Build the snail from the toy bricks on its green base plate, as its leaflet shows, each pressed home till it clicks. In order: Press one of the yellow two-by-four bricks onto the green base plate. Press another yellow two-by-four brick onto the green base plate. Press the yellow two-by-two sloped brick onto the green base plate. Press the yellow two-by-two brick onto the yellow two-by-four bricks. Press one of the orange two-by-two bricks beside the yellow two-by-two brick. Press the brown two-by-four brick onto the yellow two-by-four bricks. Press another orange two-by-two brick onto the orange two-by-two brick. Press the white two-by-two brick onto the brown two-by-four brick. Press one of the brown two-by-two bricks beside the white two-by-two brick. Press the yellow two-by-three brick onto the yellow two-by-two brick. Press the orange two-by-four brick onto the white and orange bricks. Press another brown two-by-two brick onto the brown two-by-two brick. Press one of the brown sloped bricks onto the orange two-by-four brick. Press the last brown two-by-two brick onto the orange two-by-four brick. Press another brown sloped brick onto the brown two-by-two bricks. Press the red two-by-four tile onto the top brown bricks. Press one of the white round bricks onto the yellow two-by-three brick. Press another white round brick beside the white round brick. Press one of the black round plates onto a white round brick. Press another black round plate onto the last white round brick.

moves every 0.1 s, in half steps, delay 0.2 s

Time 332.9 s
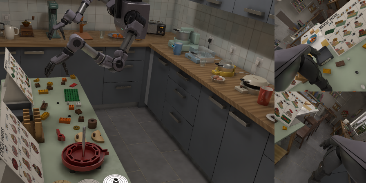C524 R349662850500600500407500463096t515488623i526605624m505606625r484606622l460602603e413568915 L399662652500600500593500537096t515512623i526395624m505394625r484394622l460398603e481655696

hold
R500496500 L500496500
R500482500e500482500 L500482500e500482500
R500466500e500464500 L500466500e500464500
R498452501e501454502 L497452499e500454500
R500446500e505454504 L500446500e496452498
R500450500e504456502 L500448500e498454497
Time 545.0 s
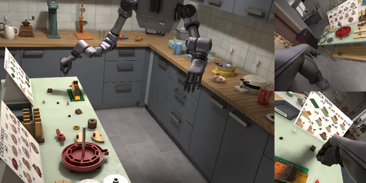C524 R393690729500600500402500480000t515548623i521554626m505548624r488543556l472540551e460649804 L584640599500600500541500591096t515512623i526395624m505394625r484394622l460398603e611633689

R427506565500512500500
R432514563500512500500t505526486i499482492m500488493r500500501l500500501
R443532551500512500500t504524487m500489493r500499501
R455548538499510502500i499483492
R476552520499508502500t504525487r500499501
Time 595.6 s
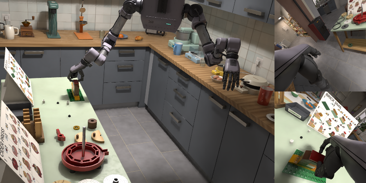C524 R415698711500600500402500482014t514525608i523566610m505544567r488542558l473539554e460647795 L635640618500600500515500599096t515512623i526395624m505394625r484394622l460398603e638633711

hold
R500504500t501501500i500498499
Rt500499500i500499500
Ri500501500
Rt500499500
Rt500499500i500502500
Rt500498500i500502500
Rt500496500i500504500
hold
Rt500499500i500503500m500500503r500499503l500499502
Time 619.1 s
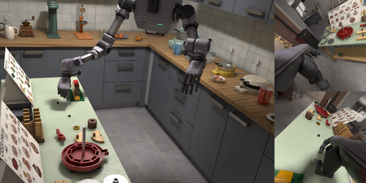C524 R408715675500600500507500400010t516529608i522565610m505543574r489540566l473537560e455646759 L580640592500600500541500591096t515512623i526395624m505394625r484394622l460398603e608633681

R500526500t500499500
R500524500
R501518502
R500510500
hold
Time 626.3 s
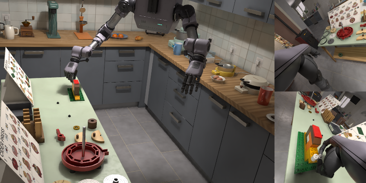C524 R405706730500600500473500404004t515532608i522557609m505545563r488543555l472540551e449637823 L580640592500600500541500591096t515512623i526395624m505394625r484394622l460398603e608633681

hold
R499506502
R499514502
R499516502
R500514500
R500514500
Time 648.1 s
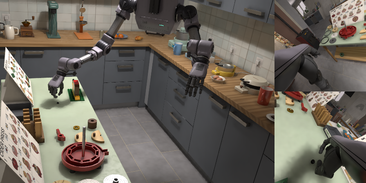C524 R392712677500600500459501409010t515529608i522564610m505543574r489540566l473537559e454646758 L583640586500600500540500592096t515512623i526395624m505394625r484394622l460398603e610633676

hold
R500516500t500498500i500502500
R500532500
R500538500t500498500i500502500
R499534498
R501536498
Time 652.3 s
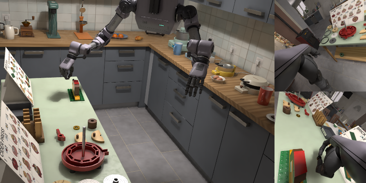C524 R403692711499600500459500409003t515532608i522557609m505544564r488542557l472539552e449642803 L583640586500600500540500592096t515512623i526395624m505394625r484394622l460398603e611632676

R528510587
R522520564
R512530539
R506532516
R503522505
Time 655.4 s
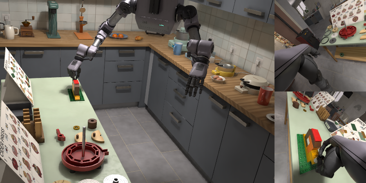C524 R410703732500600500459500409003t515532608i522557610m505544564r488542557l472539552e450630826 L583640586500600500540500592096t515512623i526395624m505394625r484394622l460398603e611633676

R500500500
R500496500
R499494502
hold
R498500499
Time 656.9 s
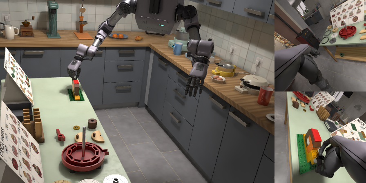C524 R410702732500600500459500409003t516532609i522557610m505544564r488542557l472539552e449629826 L583640586500600500540500592096t515512623i526395624m505394625r484394622l460398603e611633676

R498504501
R498506499
hold
R500504500
hold
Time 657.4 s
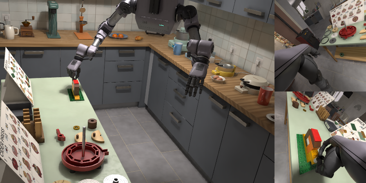C524 R409702732500600500459500409003t515532609i522556610m505544564r488542557l472539552e449629826 L583640586500600500540500592096t515512623i526395624m505394625r484394622l460398603e611633676

hold
R502508501
R502512501
R502512501
R499510502
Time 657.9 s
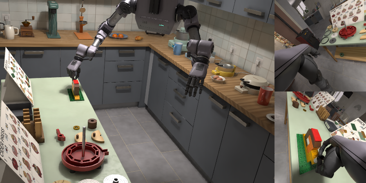C524 R409703732500600500459500409003t515532609i522556610m505544564r488542557l472539552e450629826 L583640586500600500540500592096t515512623i526395624m505394625r484394622l460398603e611633676

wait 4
R501506502
R501504502
R502502501
hold
R502502501
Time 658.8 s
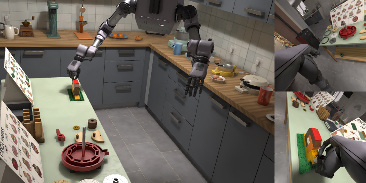C524 R409703732500600500459500409004t515532608i522556609m505544564r488542557l472539552e450630826 L583640586500600500540500592096t515512623i526395624m505394625r484394622l460398603e611633676

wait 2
Rt500503499i500498499
Rt500500499i500499500
Rt500499500i500501500
hold
Rt500498500i500502500
Rt500498500i500502500
Rt500495500i500506500
Rt500496500i500504500
Rt500499500i500505500m500499504r500499503l500499503
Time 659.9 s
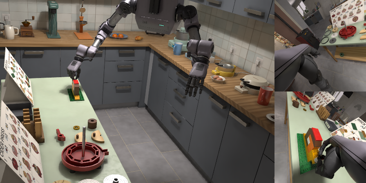C524 R410704733500600500459500409007t515530608i522558610m505544564r488542557l472539552e450630826 L583640586500600500540500592096t515512623i526395624m505394625r484394622l460398603e611633676

Rm500500506r500499505l500499504
Rt500502500m500499507r500499505l500499505
Rm500500506r500499505l500499504
Rr500499504
Rr500499503l500500502
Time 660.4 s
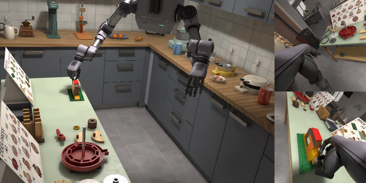C524 R410704733500600500459500409011t515528608i522564610m505543571r489541562l473538557e450630826 L583640586500600500540500592096t515512623i526395624m505394625r484394622l460398603e611633676

Rm500500501l500500501
R497484497m500500501r500500501
R492456490
R485430479
R480414466
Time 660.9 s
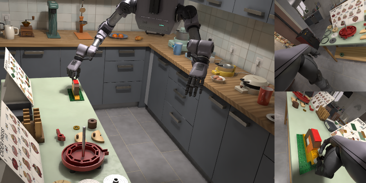C524 R409701732500600500459500409010t515529608i522564610m505543574r489540566l473538559e449629826 L583640586500600500540500592096t515512623i526395624m505394625r484394622l460398603e611633676

R479412457
R480416453
R483440458
R491474466
R498498477
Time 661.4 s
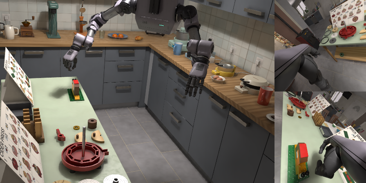C524 R404680722500600500459500409010t515529608i522564610m505543574r489540566l473538559e432614824 L583640586500600500540500592096t515512623i526395624m505394625r484394622l460398603e611633676

hold
R499502498500498500500
hold
R500500500
hold
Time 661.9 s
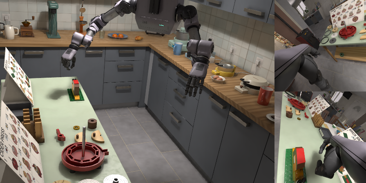C524 R403679718500600500460500408010t515529608i522564610m505543574r489540566l473538559e433619820 L583640586500600500540500592096t515512623i526395624m505394625r484394622l460398603e610633676

hold
hold
hold
hold
hold
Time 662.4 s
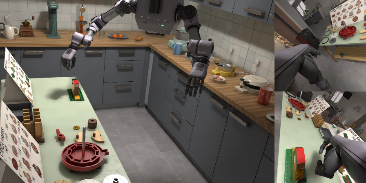C524 R403679718500600500460500408010t515529608i522564610m505543574r489540566l473538559e432619820 L583640586500600500540500592096t515512623i526395624m505394625r484394622l460398603e611633676

hold
hold
hold
hold
hold
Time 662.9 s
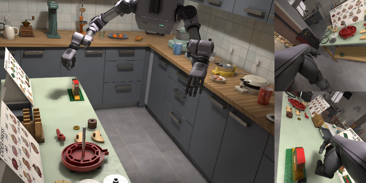C524 R403679719500600500460500408010t515529608i522564610m505543574r489540566l473538559e432619820 L583640586500600500540500592096t515512623i526395624m505394625r484394622l460398603e611633676

done
